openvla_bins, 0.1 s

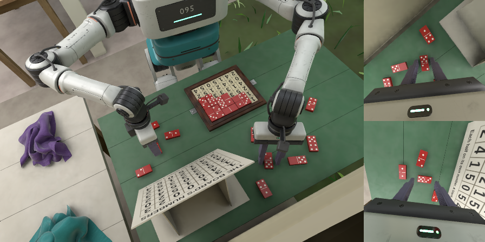R -99 74 819, 12 47 88, 42 78 -47, 69. L 281 126 777, 10 65 75, -99 -1 13, 41. Base. Camera 1574, -12 -47 -88

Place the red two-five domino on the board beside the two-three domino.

128 128 128 128 128 128 138 128 128 128 128 128 128 2 128 128 128
